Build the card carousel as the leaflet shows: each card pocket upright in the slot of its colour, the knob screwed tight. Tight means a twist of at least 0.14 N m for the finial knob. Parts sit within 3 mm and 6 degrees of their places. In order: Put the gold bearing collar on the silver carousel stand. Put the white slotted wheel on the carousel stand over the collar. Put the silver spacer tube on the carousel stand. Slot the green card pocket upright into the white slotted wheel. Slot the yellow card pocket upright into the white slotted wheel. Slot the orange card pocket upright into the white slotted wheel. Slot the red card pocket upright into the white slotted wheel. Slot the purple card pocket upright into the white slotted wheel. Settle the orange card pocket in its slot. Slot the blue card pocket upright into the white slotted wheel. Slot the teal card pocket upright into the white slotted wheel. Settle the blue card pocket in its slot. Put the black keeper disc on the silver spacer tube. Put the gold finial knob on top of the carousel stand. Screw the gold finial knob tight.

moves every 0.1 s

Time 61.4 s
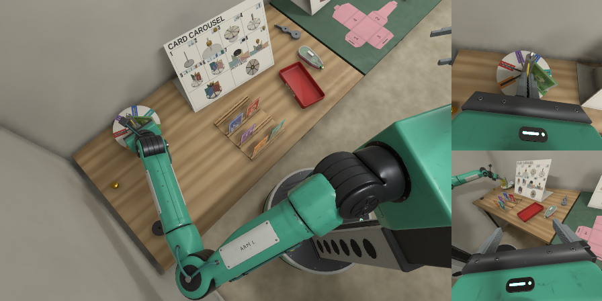C571 R673684401406535504506505600110e747714323 L418722346450564558576500565002e484681229

L504500502500487499500
L503500501500492500500
L502500500500498500500
L501499500500502500500
L500499500500503499500
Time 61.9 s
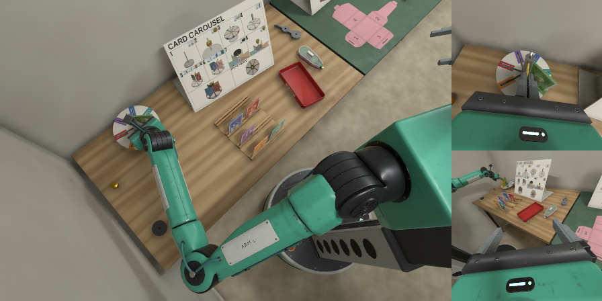C571 R673684401406535504506505600110e747714323 L419722347445564554570500571002e486687232

hold
hold
hold
L501499499500500500514
L501499499500500500507
hold
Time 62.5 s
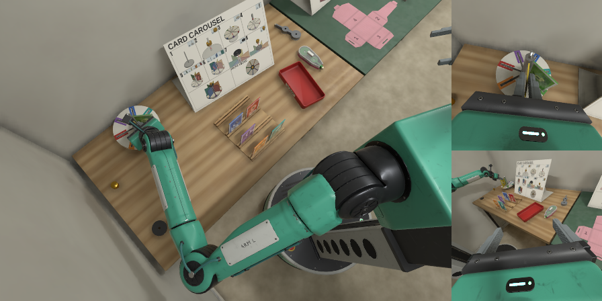C571 R673684401406535504506505600110e747714323 L419722347446564554571500571008e486686232

hold
hold
hold
hold
hold
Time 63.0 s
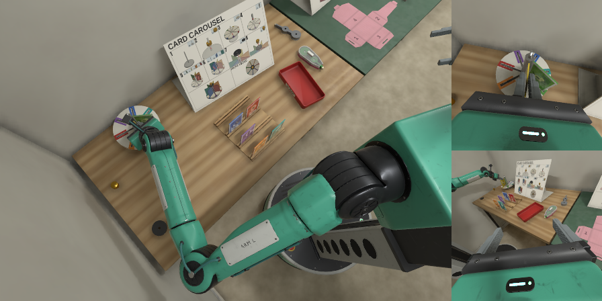C571 R673684401406535504506505600110e747714323 L419722347446564554571500571008e486686232

L501497499500500500509
L502494498500500500514
L503488497
L505482496
L512477496500504500500
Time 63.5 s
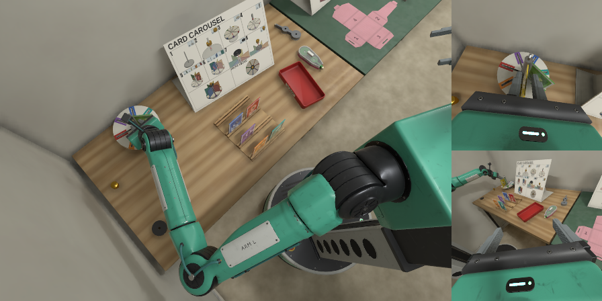C571 R673684401406535504506505600110e747714323 L420718346446564554571500571022e486684231

L521477497500508500504
L533486497500513501500e506491482
L543496497500517501503e510492478
L548501496500519500500e512493478
L549501496500519500500e511492479
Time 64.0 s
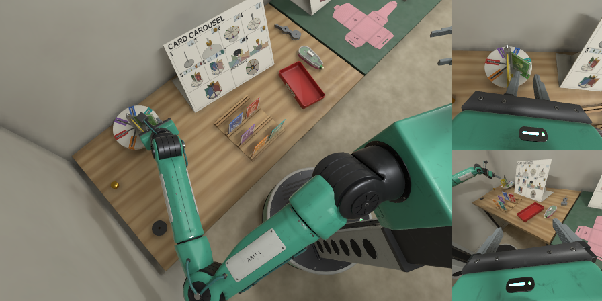C571 R673684401406535504506505600110e747714323 L439712345462564566587500550029e490680220

L549501496501519500500e510490481
L549502496501520500503e510492483
L549502496500520500500e514503487
L549502495500519500500e519515490
L549501495500520500500e517515492
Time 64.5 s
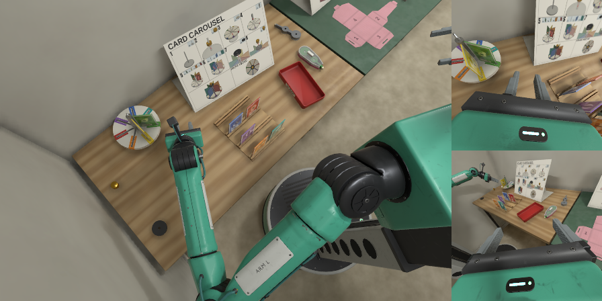C571 R673684402406535504506505600110e747714323 L466713343488564576599501516032e498680212

L550501495500520500500
L550502494500520499500e511506494
L550502494500520499500e513511496
L549502494500520500500e508506497
L549502494500520500500e502499497
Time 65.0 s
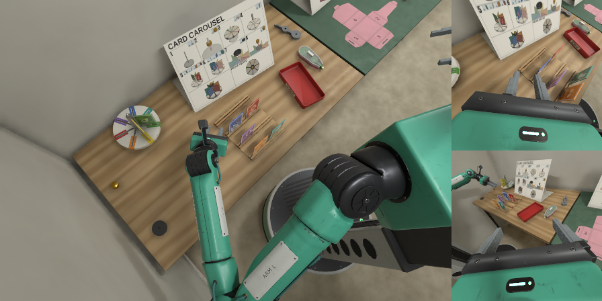C571 R673684401406535504506505600110e747714323 L493714340516564575598501478032e505684208

L549502493500519500500e499496498
L549502493500519500500e496495500
L549502493500520499500e493494502
L549502492500520499500
L547504492500519500500
